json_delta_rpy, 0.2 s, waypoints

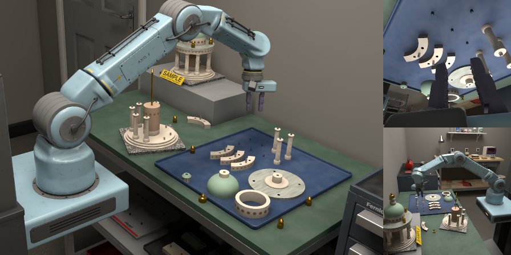R 694 -51 147, -10 -14 -98, 82 -57 0, 28. Camera -429 -1001 729, 61 67 -42, 75 -66 5

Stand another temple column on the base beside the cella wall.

{"arm": {"position": {"x": 23.0, "y": -49.5, "z": -1.9}, "rotation": {"roll": -0.2, "pitch": 0.0, "yaw": 3.0}}}
